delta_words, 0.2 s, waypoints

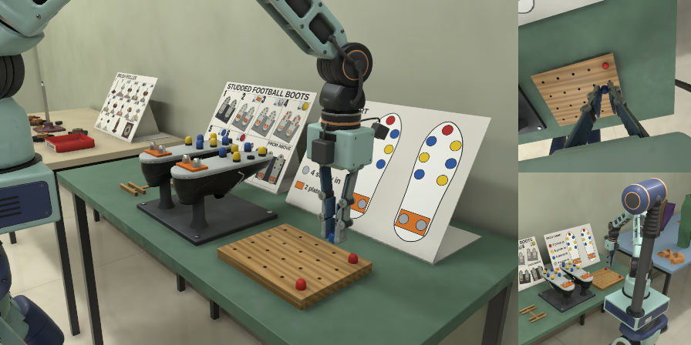R 131 322 702, 0 100 0, 65 1 -76, 16. Base. Camera 404, 0 30 95, 100 0 0

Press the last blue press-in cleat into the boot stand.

R left 21 up 30 away 36 tipaway 0 close 16 B500500500
